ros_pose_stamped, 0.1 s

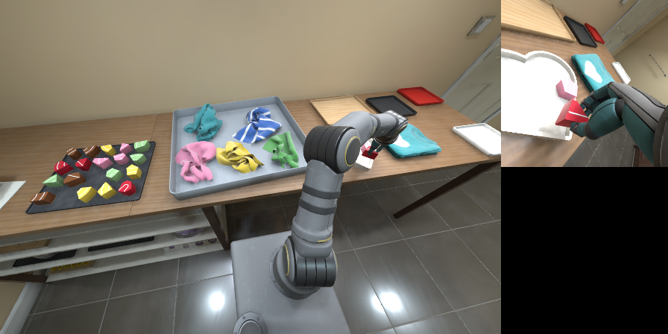R 394 -434 95, 1 -1 -100, 35 -94 1, 19, tips 12 22 104, 18 56 106, 3 53 105. Base. Head -10 52. Camera 14 145 596, 61 -11 -79, -17 -98 0
pose: {position: {x: 0.3940, y: -0.4340, z: 0.0948}, orientation: {x: 0.984, y: 0.178, z: 0.002, w: 0.003}}
gripper: {position: 0.0195}
thumb: {thumb_x: 0.0124, thumb_y: 0.0223, thumb_z: 0.1044}
index: {index_x: 0.0177, index_y: 0.0559, index_z: 0.1058}
middle: {middle_x: 0.0034, middle_y: 0.0528, middle_z: 0.1048}
base: {forward: 0.0000, left: 0.0000, turn_left: 0.000}
head: {pan: -0.175, tilt: 0.907}

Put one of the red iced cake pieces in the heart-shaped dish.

pose: {position: {x: 0.3938, y: -0.4342, z: 0.0765}, orientation: {x: 0.984, y: 0.177, z: 0.004, w: 0.006}}
gripper: {position: 0.0045}
thumb: {thumb_x: 0.0133, thumb_y: 0.0272, thumb_z: 0.1033}
index: {index_x: 0.0180, index_y: 0.0519, index_z: 0.1048}
middle: {middle_x: 0.0035, middle_y: 0.0523, middle_z: 0.1046}
base: {forward: 0.0000, left: -0.0001, turn_left: 0.000}
